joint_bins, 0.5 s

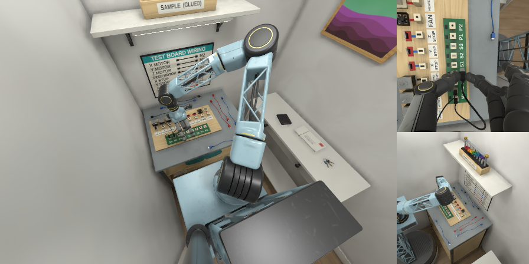R joints 40 60 72 125 -69 75 -101, 529 68 156, -12 -24 -96, -99 9 10, 9, tips 0 -17 175, 30 94 176, 0 15 178, -30 107 171. Torso joints 613. Base. Camera 4 178 900, 50 -20 -84, -37 -93 0

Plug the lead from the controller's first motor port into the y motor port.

158 149 150 115 138 106 89 0 128 128 128 128 128 128 128 127 128 128 128 128 128 128 128 128
